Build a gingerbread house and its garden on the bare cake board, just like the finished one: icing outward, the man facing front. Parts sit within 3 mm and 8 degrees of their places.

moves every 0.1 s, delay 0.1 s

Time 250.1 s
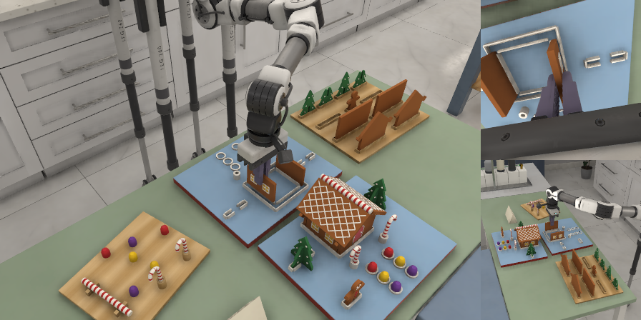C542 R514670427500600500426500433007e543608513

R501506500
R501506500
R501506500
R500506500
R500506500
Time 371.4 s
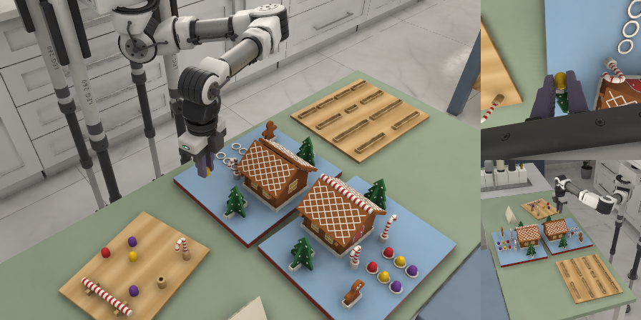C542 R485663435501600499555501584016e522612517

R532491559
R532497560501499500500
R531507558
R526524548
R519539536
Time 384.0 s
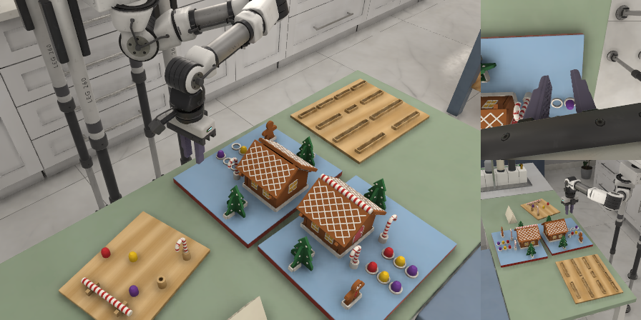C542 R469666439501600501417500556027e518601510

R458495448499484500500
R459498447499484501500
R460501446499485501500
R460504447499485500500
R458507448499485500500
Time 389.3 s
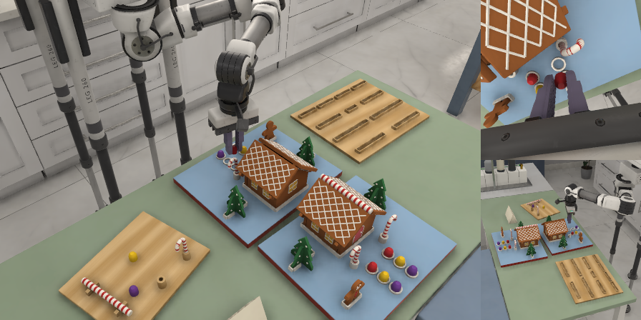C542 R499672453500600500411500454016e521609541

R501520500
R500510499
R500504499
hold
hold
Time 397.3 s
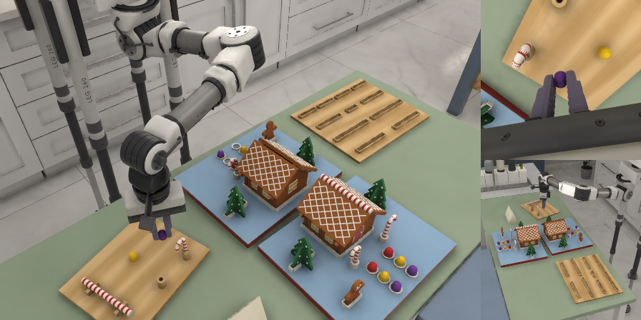C542 R463674397500600499404500472016e509608479

R530498560501496500500
R529499562501496500500
R530499563501495500500
R530499561501495500500
R529500562501495500500e510500570
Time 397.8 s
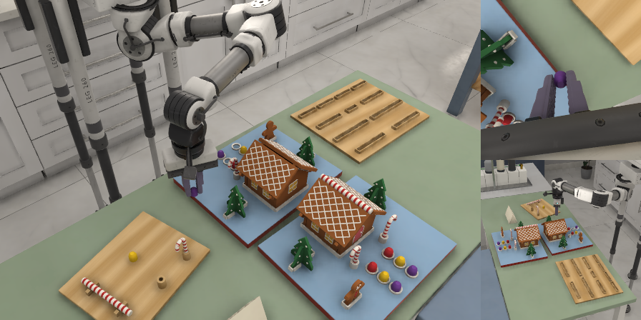C542 R476673425500600500406500466016e518605505

R527502563501495500500
R528502563501496500500
R529501561501496500500
R528503559501496501500
R525506554500496501500
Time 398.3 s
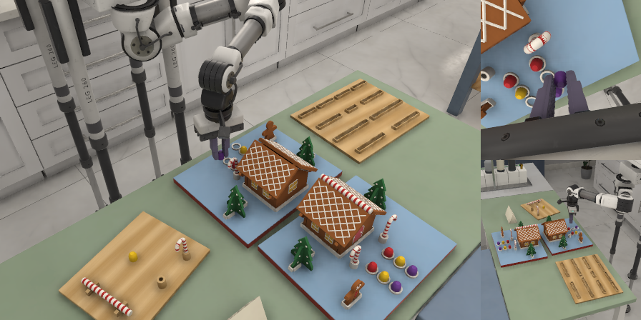C542 R492673459500600500409500458016e518605548

R518513539500497500500
R510518522
R504515508501499500500
R502508502
R501503500
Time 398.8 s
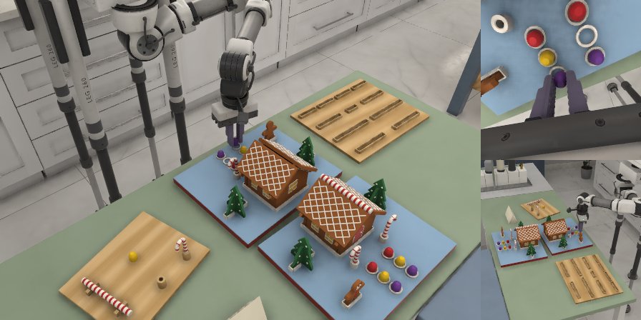C542 R498679473499600500411500454016e514608561

hold
hold
hold
R501500501
R502500502500500499500
R502501502
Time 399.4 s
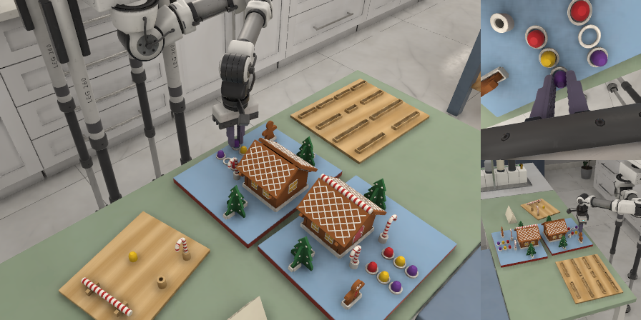C542 R499680473500600500411500454016e514608561

R501503501
R500504500
R500505500
hold
hold
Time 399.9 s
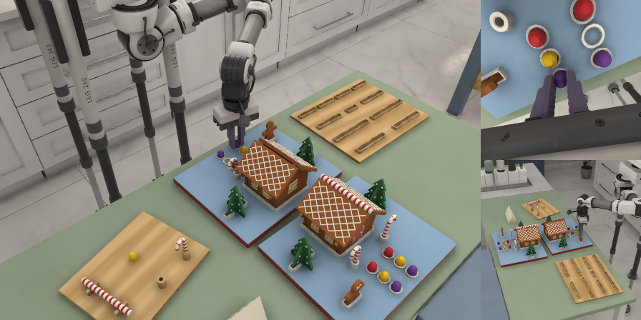C542 R499682473500600500411500454016e514609561

R501501500
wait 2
R501501500501500499515
R501501500501500499511
R501500500500500500500
hold
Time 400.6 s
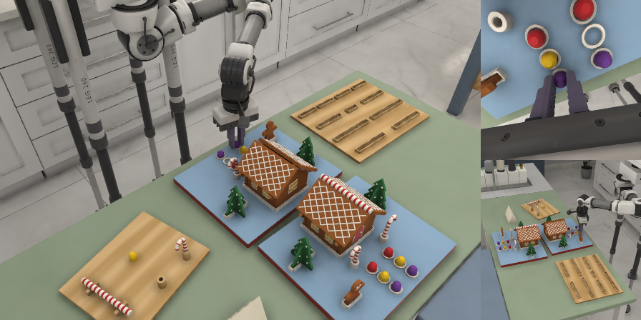C542 R499682473501600501411501454016e515609561

hold
hold
hold
hold
R500491500
R498480498
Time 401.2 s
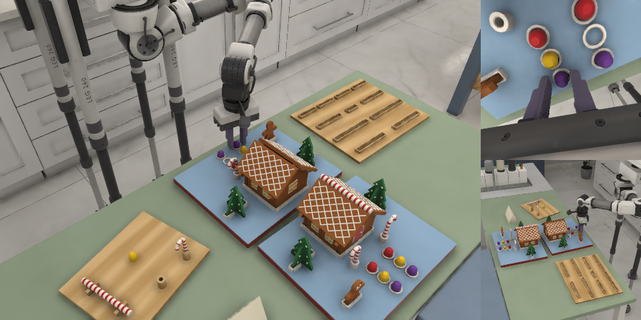C542 R499681473500600501411501454027e514609561

R492472485500499500500
R483471470500497500500
R473476457500496500500
R467482452500496500500
R466489449500496500500e509490433
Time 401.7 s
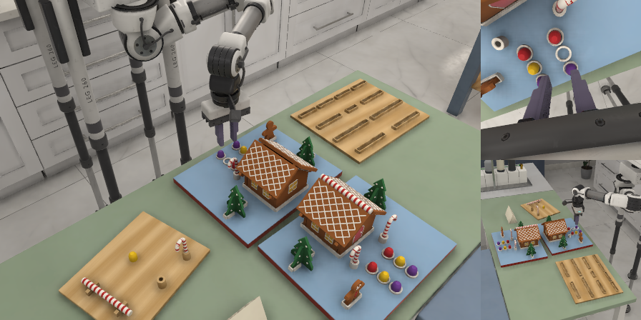C542 R491669460501600501413501451027e517602550

R468493447500496500500e505493432
R467496447500496500500e500495432
R465496447500496500500
R465498447499496500500e494510433
R466501447499495500500e492518435
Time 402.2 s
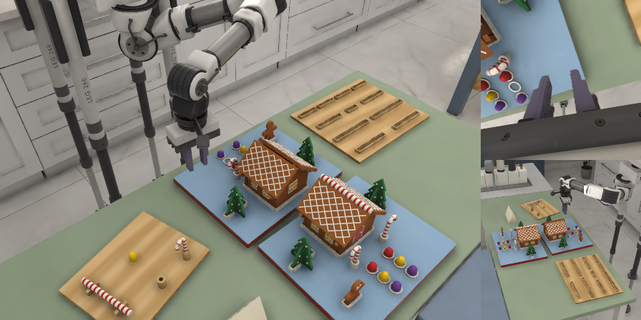C542 R472665431501600501417502444027e517599508

R466506446499495500500
R467507444500496500500
R466507443500496500500
R466507443499496500500
R467507445499496500500
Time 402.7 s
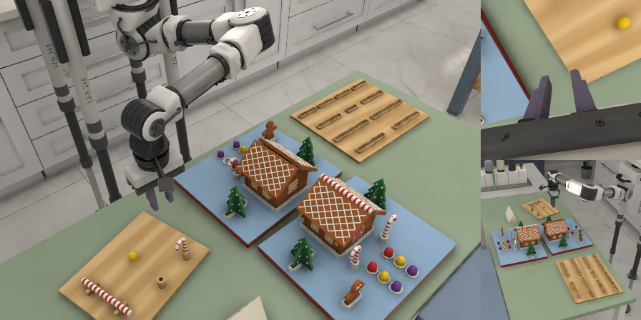C542 R455669403501600502422502437027e506604476

R470507449499496500500
R477509461499497500500
R485512474499498500500
R493511487
R498508494
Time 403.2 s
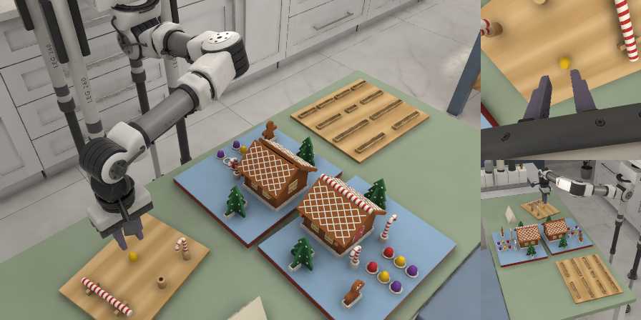C542 R444674385501600502425502434027e493608460

hold
hold
hold
R500507499499500500500
R500514498
R500521499
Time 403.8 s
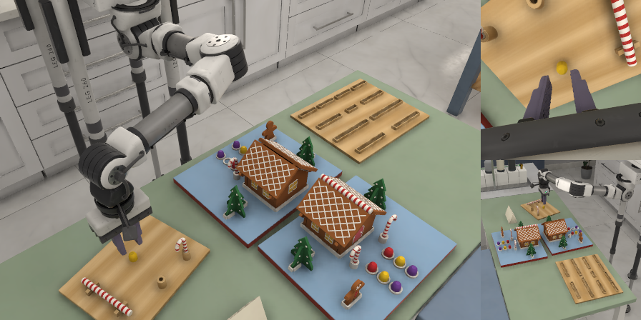C542 R444676385501600501425501434027e493610460

R500522499
R500518500
R499512500
hold
R500502500
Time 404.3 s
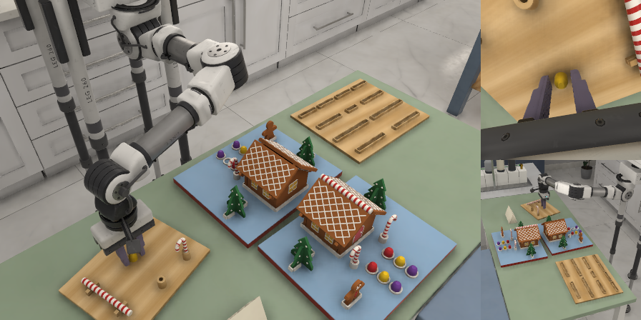C542 R444685384500600501425501434027e493614459

hold
hold
R500498500500500501500
R500496500
R500496500
hold
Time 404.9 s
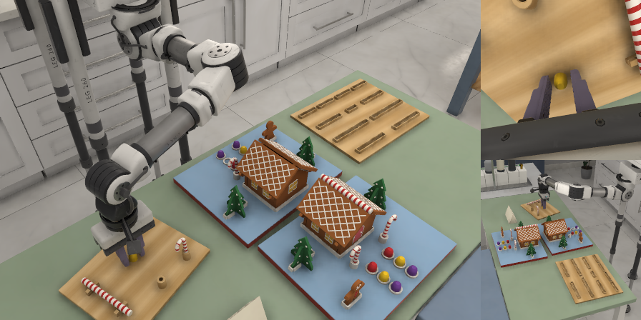C542 R444684384500600500425500434027e494613459

hold
hold
R500500500500501500473
hold
hold
hold
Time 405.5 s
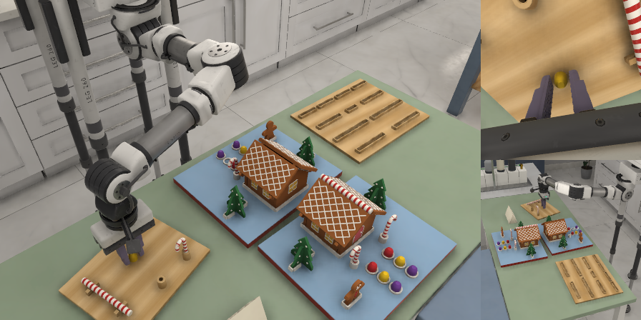C542 R444683384500600500425500434017e494613459

hold
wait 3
R500491502
R502480505
R509468516
R518464528500499500500
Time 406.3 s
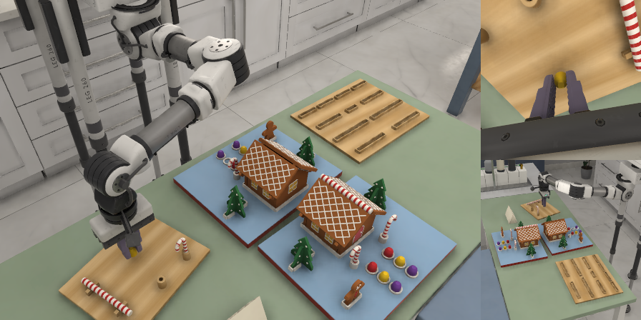C542 R445677387500600500424500435016e495609462

R528467541
R533475549
R536484554
R536491555
R536496555
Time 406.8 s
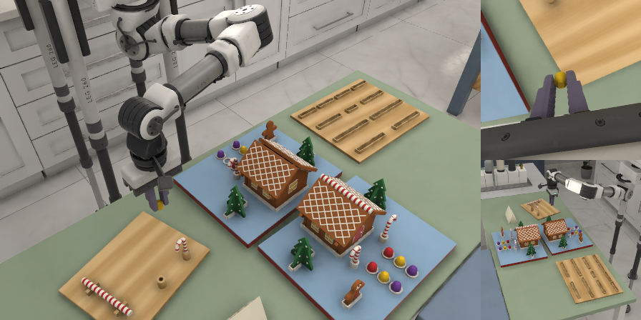C542 R461665411500600499425499434016e511600487

R536500555
R537503555501499500500e520503564
R537504555
R538505554
R537507552
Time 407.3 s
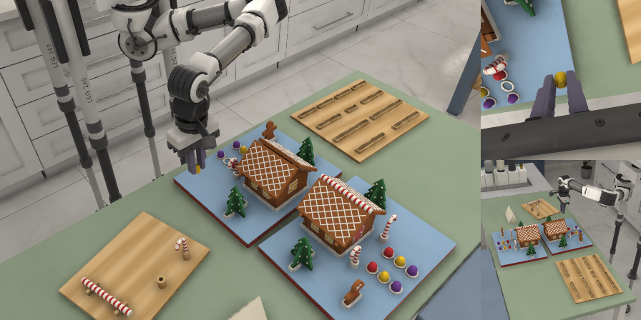C542 R478666436500600500426500433016e519600513

R536514549
R532521544
R522525532
R512524519
R505518508
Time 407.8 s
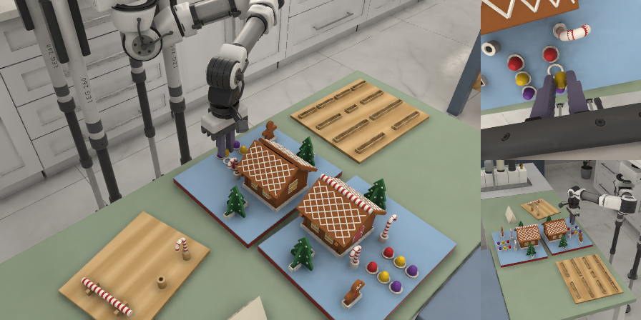C542 R493676457500600500426500433016e520607543

R502511502500499500500
hold
hold
R500500500
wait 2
R500502500
R499504501
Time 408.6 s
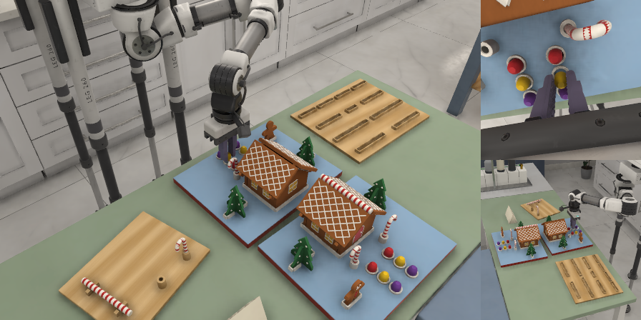C542 R494679458500600500426500433016e520608544

R499506501
R500505500
R500505500
R500505500
hold
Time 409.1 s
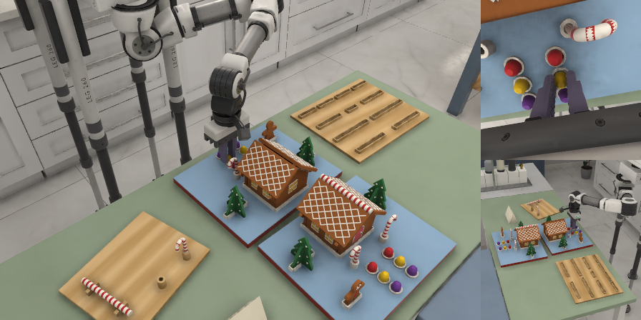C542 R494681458500600500426500433016e520609544

hold
R499501500500500500514
R499501500500500500511
hold
hold
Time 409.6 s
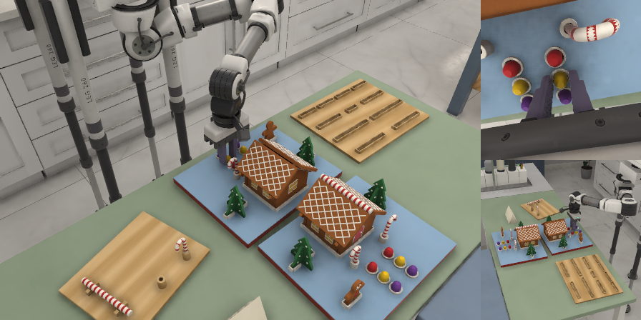C542 R493682458500600500426500433030e520609544

hold
hold
hold
hold
R501489499
R499477496
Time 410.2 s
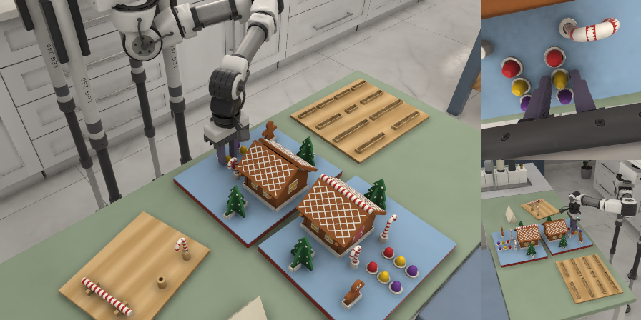C542 R493681458500600500426500433027e520609544

R490466484500499500500
R479464470501498500500e502484464
R471471456501497500500
R469483448500496500500
R468493443500496501500
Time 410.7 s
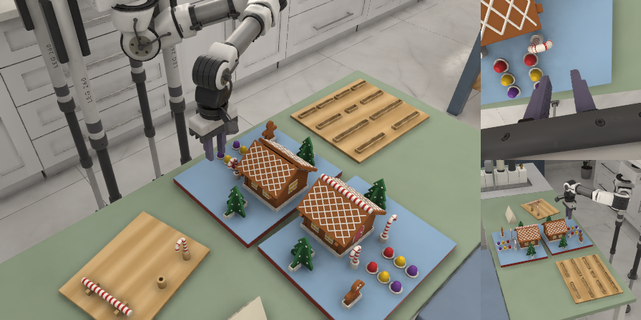C542 R483666442500600501429500430027e520601524

R469499441500496501500
R467504440500496500500
R465507440499496499500
R463507440499496500500
R463506441499495500500
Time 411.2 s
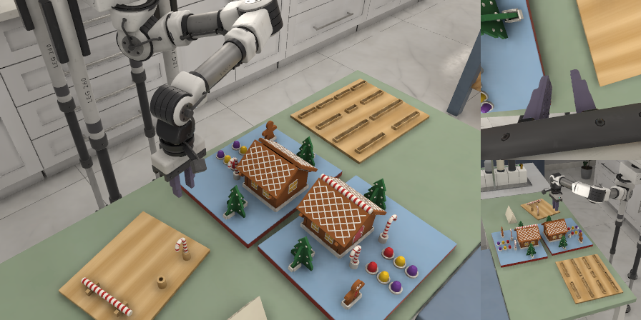C542 R466667411500600501434501425027e512601489

R464506440499495500500
R465506440499496500500
R465506440499496500500
R466507441499496500500
R467509443499496500500
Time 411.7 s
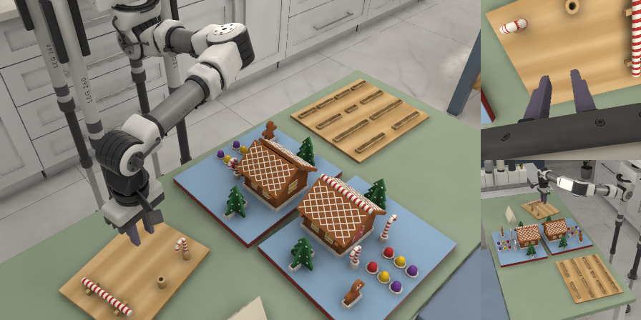C542 R448670381499600501440501420027e492606460

R470510447499496500500
R475510456499497499500
R481509466499497499500
R489508481
R497507492
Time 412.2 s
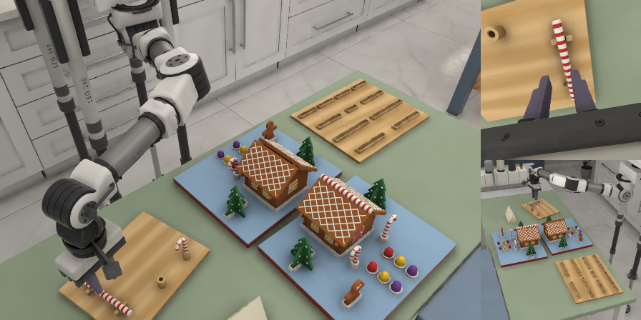C542 R435674362500600501444501417027e471613445

hold
R501502500
hold
hold
R500505499500500500495
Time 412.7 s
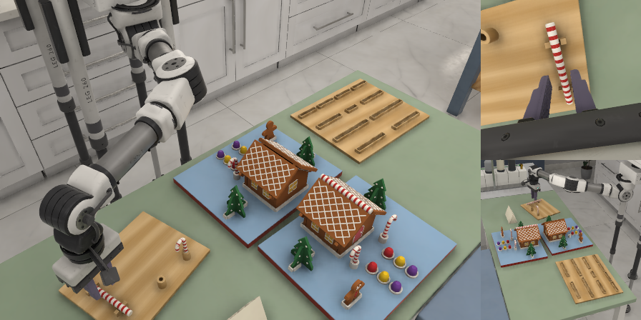C542 R435676361500600501444500417027e471613445

R500511499
R500515498
R500515498500500500505
R499512499
R499509500
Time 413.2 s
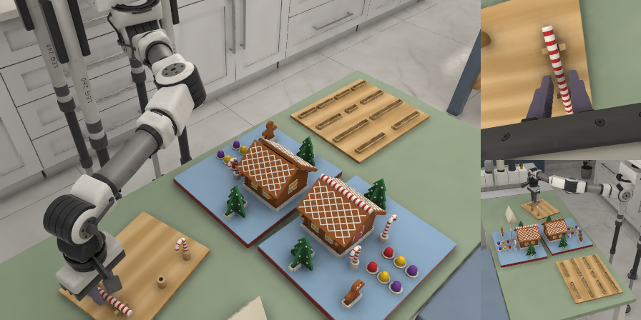C542 R435682361500600501444500417022e470617444

R499504500
hold
R500500500
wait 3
R500500500500500500478
hold
hold
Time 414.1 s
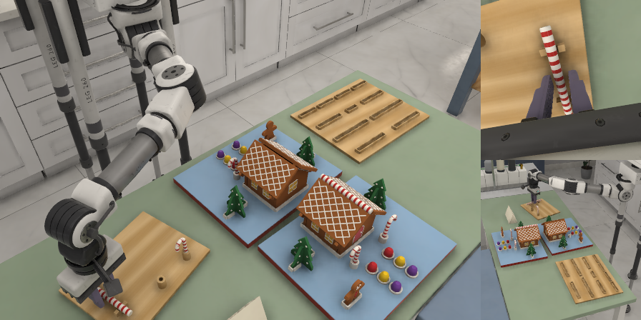C542 R435683361500600501445500417022e470617444

hold
hold
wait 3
R501490501
R505479504
R519468515500502500500
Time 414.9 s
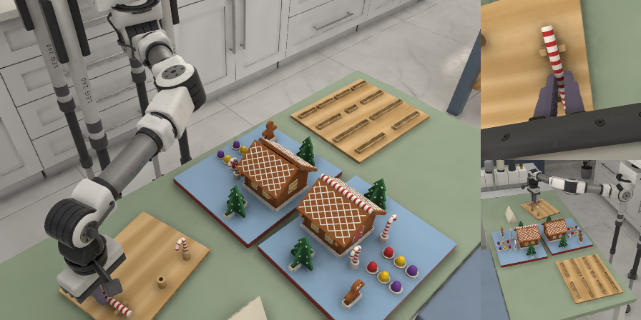C542 R435681361500600501444500417010e471615444

R534466528500503500500
R546467536500503500500
R549472540500503500500
R550478542501504500500
R551482544501504500500
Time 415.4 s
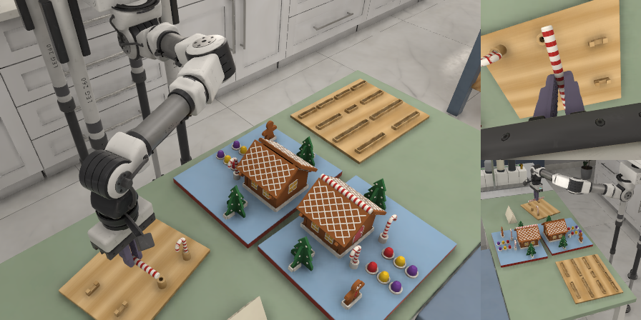C542 R454665376500600499440500420010e493604462

R553485545501504500500
R556487545501504500500
R555489545501504500500
R552490546501504501500
R551489547500505500500
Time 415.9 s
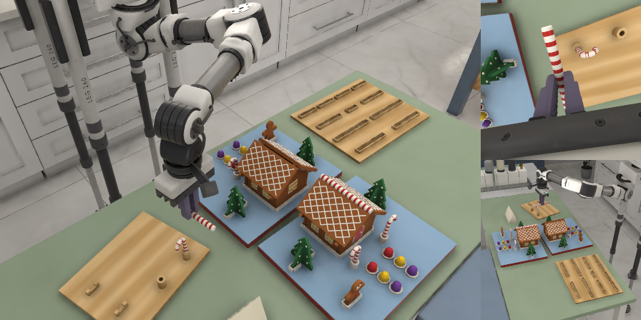C542 R481658399500600500435500424010e510599488

R553489547500504500500
R553490546501504500500
R552491545501504500500
R551492545501504500500
R549493543500504500500
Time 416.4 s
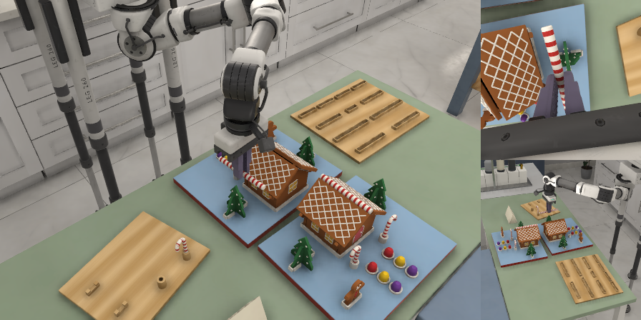C542 R507653422500600500429500429010e518597515

R540496535500503500500e505506535
R529500525500502500500
R516503512
R507505504
R501504500
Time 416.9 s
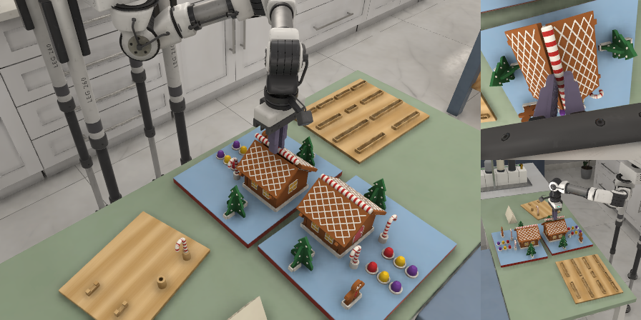C542 R523652435499600500426500432010e520600526

hold
hold
hold
R500501500
R501503500501501500500
R502504501
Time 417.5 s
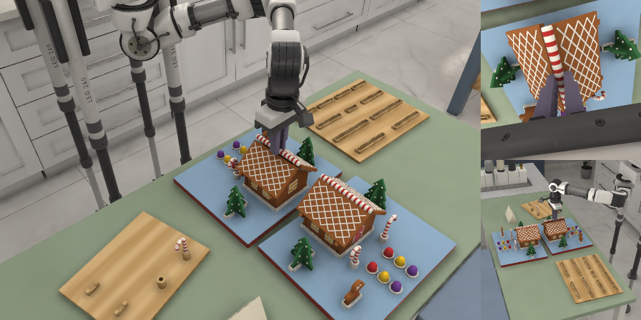C542 R523653436500600500426500432010e520600526

R501505500
R500504501
hold
hold
hold
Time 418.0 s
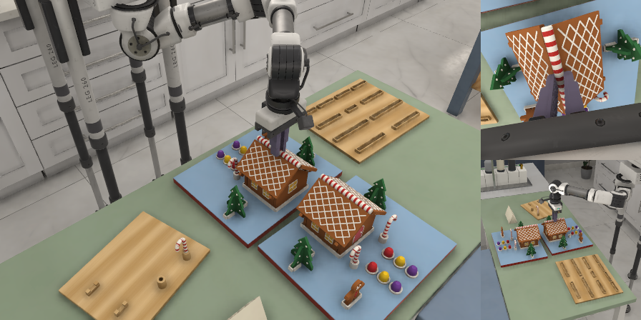C542 R523655436500600501426500433010e520600526

R500500500500500500500
hold
hold
hold
R500500500500500500514
R500500500500500500512
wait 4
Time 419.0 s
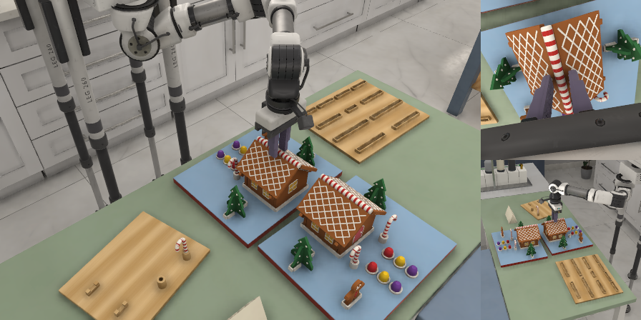C542 R523655436500600501426500433022e520600526

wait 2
R499492498
R495484493500499500500
R481484479500497500500
R465492465501496500500
R454502455501495500500
R451508453500494499500
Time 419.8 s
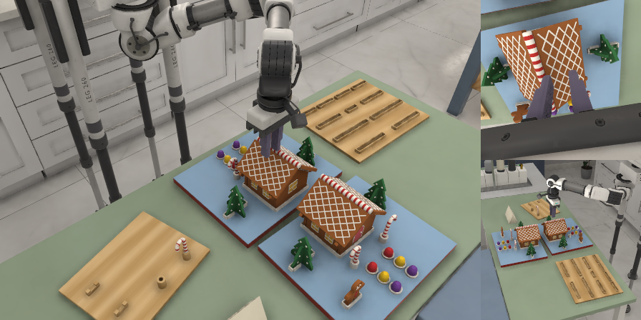C542 R514649426500600502429501430022e518596513

R451510453500493499500
R451509453500494500500
R451509453500494500500
R452510454500494500500
R453513454500494499500
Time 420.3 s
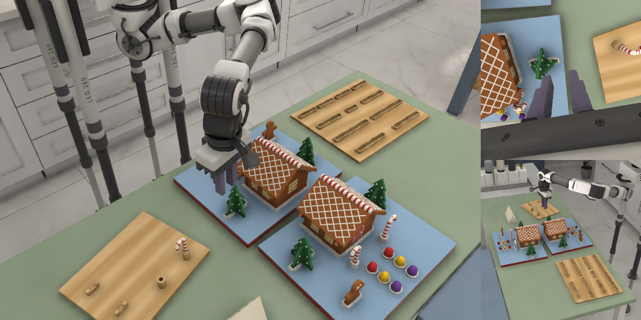C542 R489654402500600502437502422022e509597486

R456515454500494499500
R464515462499495500500
R475513473499497500500
R488510486
R495507495
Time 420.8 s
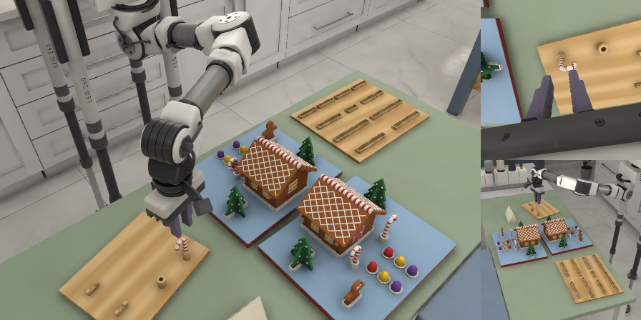C542 R471661383501600503443503418022e498601468

R500504500
hold
hold
R500500500
R500500500500500500522
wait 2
